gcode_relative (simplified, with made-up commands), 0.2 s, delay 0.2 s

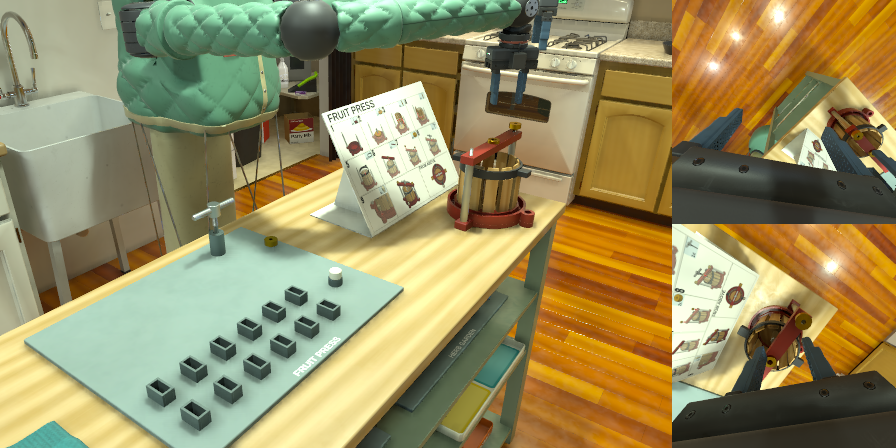R 855 211 270, 1 0 -100, 69 73 0, 50. L 809 493 363, 0 0 -100, 51 -86 0, 110. Base. Camera 1397 -1096 615, -57 69 -45, 77 63 0

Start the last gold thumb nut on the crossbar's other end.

T1 G91 G1 X-22.6 Y-47.1 Z-5.3 A0.0 B0.0 C0.9 S50.4
T2 G91 G1 X0.6 Y0.3 Z-0.5
